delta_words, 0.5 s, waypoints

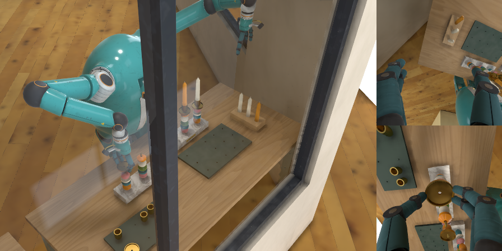R -251 1243 1148, 0 100 0, -67 0 74, 49, tips 0 -33 146, 12 33 146, -12 32 146. L 277 1038 1753, 0 100 0, -44 0 -90, 126, tips 0 75 145, 12 -74 147, -12 -74 147. Base. Camera 1432, 1 67 75, 100 -1 0

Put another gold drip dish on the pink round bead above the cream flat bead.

R down 4 away 2 tipaway 0 close 14t500509498i500492499m500493499 L left 1 away 1 B500500500
